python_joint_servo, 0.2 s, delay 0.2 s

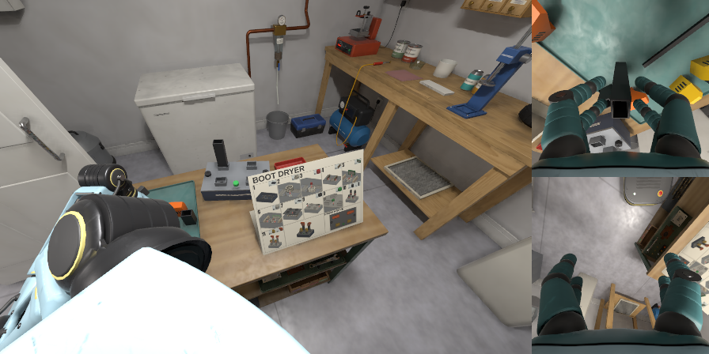R joints -11 132 25 119 -49 79 129, 381 -260 414, 0 0 -100, 0 100 0, 112, tips 19 -66 131, 19 66 131, -19 66 131, -19 -66 131. L joints -52 11 69 124 -125 97 67, 97 540 147, 9 2 -100, -32 95 0, 37, tips 19 27 131, 19 -27 131, -19 -27 131, -19 27 131. Torso joints 806. Base. Head 42 48. Camera 109 53 704, 50 45 -74, 67 -74 0
right.servo_j([-0.192, 2.295, 0.441, 2.084, -0.863, 1.372, 2.248])
right.gripper.move(0.112)
right.move_thumb(0.019, -0.066, 0.131)
right.move_index(0.019, 0.066, 0.131)
right.move_middle(-0.019, 0.066, 0.131)
right.move_ring(-0.019, -0.066, 0.131)
left.servo_j([-0.905, 0.197, 1.210, 2.158, -2.184, 1.689, 1.167])
left.gripper.move(0.037)
left.move_thumb(0.019, 0.027, 0.131)
left.move_index(0.019, -0.027, 0.131)
left.move_middle(-0.019, -0.027, 0.131)
left.move_ring(-0.019, 0.027, 0.131)
torso.move(0.806)
base.move(0.000, 0.000, 0.000)
head.move(0.734, 0.839)

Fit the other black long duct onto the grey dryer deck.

left.servo_j([-0.904, 0.202, 1.209, 2.150, -2.185, 1.687, 1.165])
left.gripper.move(0.029)
left.move_thumb(0.019, 0.022, 0.130)
left.move_index(0.019, -0.020, 0.130)
left.move_middle(-0.019, -0.019, 0.129)
left.move_ring(-0.019, 0.019, 0.129)
